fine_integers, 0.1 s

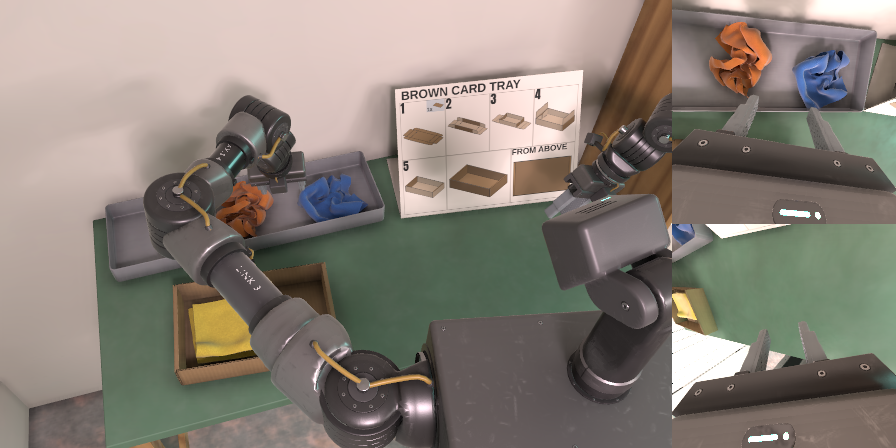R 560 -184 161, -2 50 -86, 29 -82 -49, 41. L 661 379 171, 35 -3 -94, 3 -100 4, 69. Base. Camera -242 295 1203, 61 -2 -79, -6 -100 -2
56012,-18386,16063,-25871,-3854,-749,4075,66120,37856,17066,30543,531,5443,6884,0,0,0

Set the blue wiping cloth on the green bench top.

56078,-18466,16006,-25860,-3851,-740,4075,68264,34634,16178,30571,535,5147,6094,-1,0,1
